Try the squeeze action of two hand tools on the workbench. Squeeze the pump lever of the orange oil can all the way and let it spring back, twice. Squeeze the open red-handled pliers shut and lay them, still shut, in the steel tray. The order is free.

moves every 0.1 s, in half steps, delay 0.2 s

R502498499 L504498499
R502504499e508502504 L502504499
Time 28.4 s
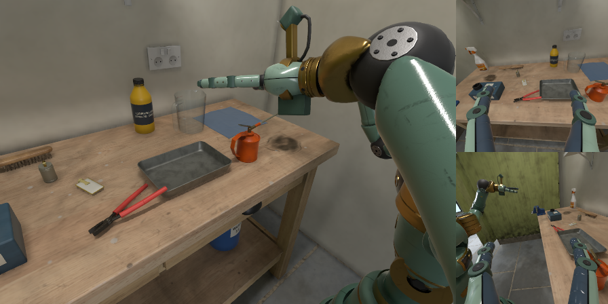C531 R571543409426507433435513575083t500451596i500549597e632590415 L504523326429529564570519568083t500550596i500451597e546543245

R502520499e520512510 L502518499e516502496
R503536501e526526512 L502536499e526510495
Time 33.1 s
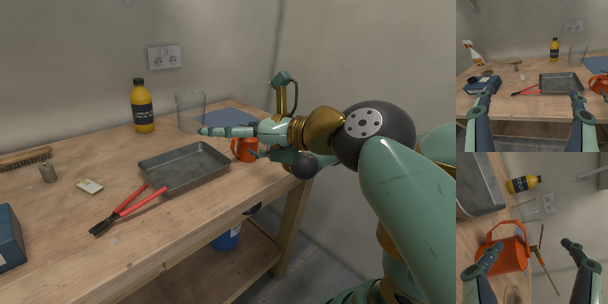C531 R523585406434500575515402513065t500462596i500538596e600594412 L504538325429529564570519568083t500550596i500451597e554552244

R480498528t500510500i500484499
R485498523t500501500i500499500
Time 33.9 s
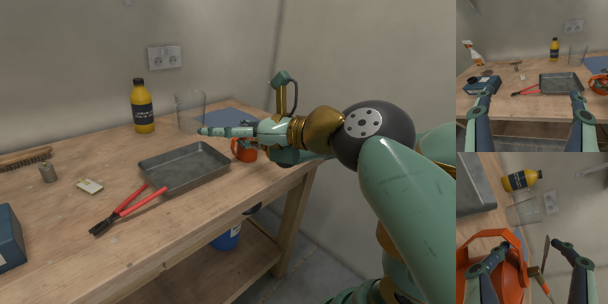C531 R516584416435500576515402513047t500469597i500527597e600591413 L504538325429529564570519568083t500550596i500451597e554552244

R503502501t500505500i500495500
R502504499t500505500
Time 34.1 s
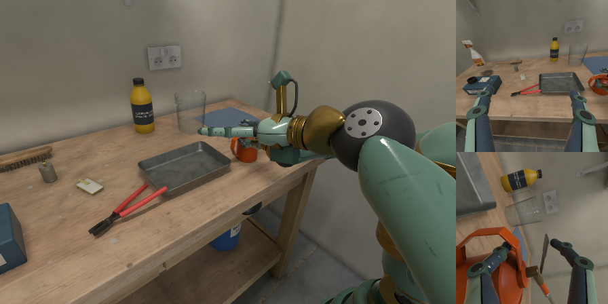C531 R516584417434500576515402513043t500472596i500526597e600591413 L504538325429529564570519568083t500550596i500451597e554552244

R501506497t500503500i500494499
R502506499t500511497i500481494
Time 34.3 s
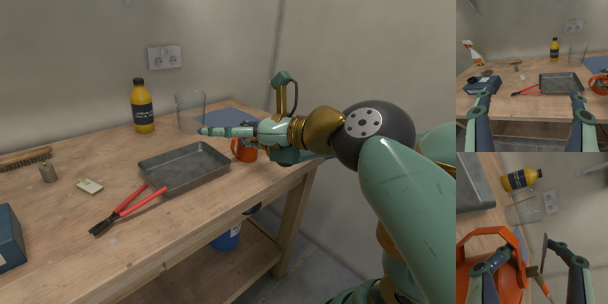C531 R516584417434500576515402513031t500477596i500519596e600591413 L504538325429529564570519568083t500550596i500451597e554552244

R502506499t500511497i500479493
R504506499t500514495i500475489
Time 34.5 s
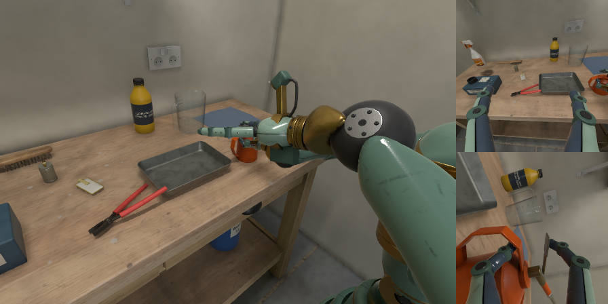C531 R516585417435500576515402513033t500478596i500522597e600591413 L504538325429529564570519568083t500550596i500451597e554552244

R503504497t500512495i500479489
R504504499i500483491
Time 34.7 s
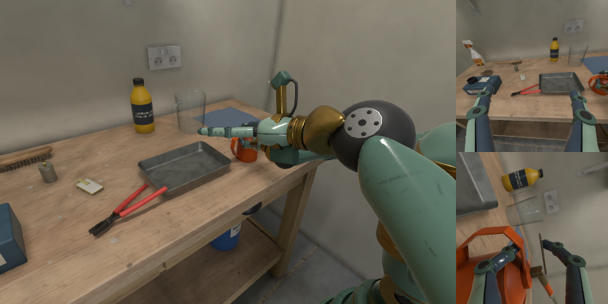C531 R515586417435500576515402513018t500485595i500513595e600592413 L504538325429529564570519568083t500550596i500451597e554552244

Rt500515494i500478489
R504502499i500478488
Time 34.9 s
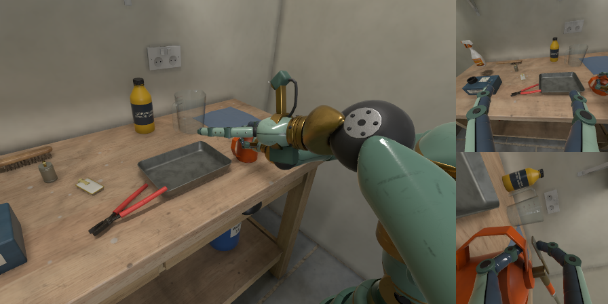C531 R515587417435500576515402513010t500487594i500509594e600592413 L504538325429529564570519568083t500550596i500451597e554552244

Ri500476487
Ri500475485
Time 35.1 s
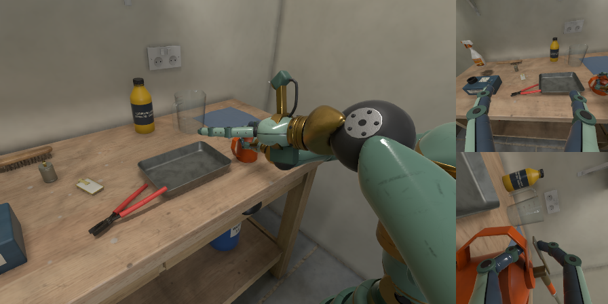C531 R515587417434500576515402513010t500489593i500510594e600592413 L504538325429529564570519568083t500550596i500451597e554552244

hold
hold
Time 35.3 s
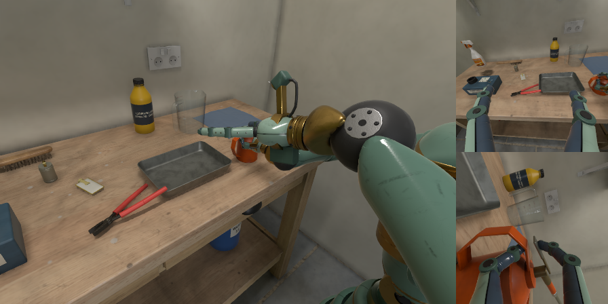C531 R515587417435500576515402513010t500490594i500510595e600592412 L504538325429529564570519568083t500550596i500451597e554552244

R502498499
hold
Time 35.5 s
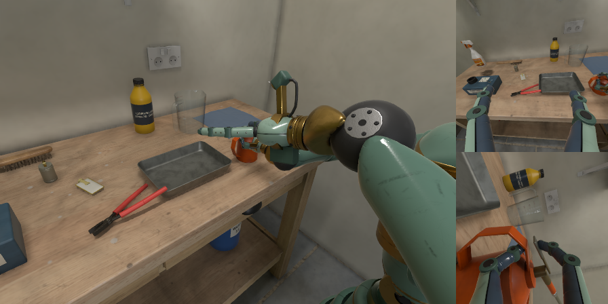C531 R515587417435500576515402513009t500490594i500510595e600592412 L504538325429529564570519568083t500550596i500451597e554552244

hold
hold
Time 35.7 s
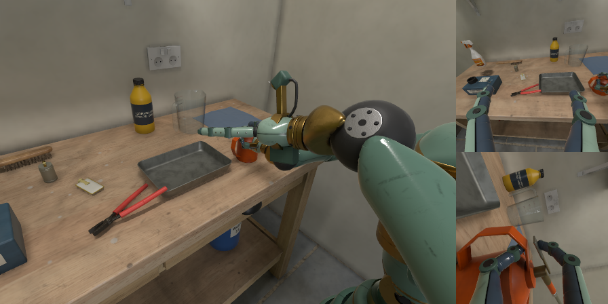C531 R515587417435500576515402513009t500489594i500510595e600592412 L504538325429529564570519568083t500550596i500451597e554552244

hold
hold
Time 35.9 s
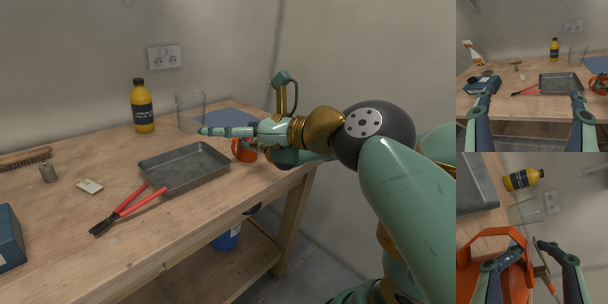C531 R515587417435500576515402513009t500489594i500509595e600592412 L504538326429529564570519568083t500550596i500451597e554552244

hold
hold
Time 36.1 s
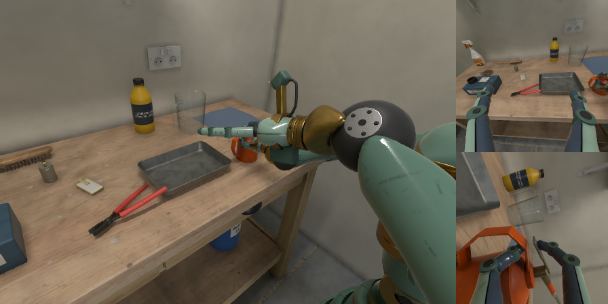C531 R515587417435500576515402513009t500489594i500509595e600592412 L504538326429529564570519568083t500550596i500451597e554552244

Rt500510496i500482491
Rt500503499i500494498
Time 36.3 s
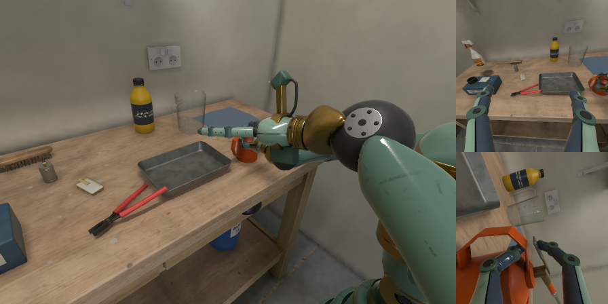C531 R515587417435500576515402513009t500489594i500509595e600592412 L504538325429529564570519568083t500550596i500451597e554552244

R503500501t500499500i500501500
Rt500498500i500502500
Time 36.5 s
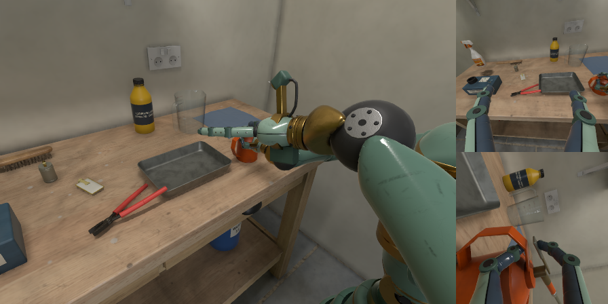C531 R515587417435500576515402513009t500489594i500510595e600592412 L504538325429529564570519568083t500550596i500451597e554552244

R504496501t500499500i500499500
R504494501t500498500i500499499
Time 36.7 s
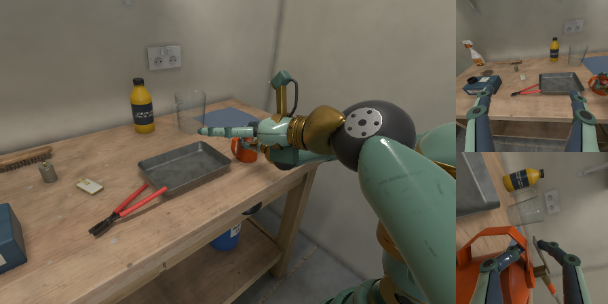C531 R515587417434500576515402513012t500488595i500511596e600592412 L504538325429529564570519568083t500550596i500451597e554552244

R503492503t500493501i500504500
R503492503t500491501i500506500
